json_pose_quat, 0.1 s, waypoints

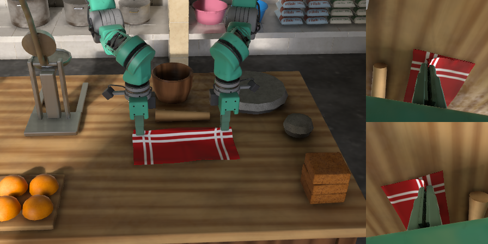R 439 -106 24, 0 0 -100, -100 -6 0, 2. L 425 128 23, 0 0 -100, 100 6 0, 2. Base. Camera 1540 -42 807, -83 4 -56, 5 100 0
{"right": {"position": [0.439, -0.106, 0.024], "rotation": [0.001, -0.727, 0.686, -0.001], "gripper": 0.002}, "left": {"position": [0.425, 0.128, 0.023], "rotation": [0.001, 0.684, 0.729, -0.001], "gripper": 0.002}, "base": [0.000, 0.000, 0.000]}

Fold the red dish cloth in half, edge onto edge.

{"right": {"position": [0.456, -0.105, 0.053], "rotation": [0.000, -0.728, 0.686, 0.002], "gripper": 0.000}, "left": {"position": [0.443, 0.130, 0.052], "rotation": [-0.001, 0.684, 0.730, 0.001], "gripper": 0.000}}
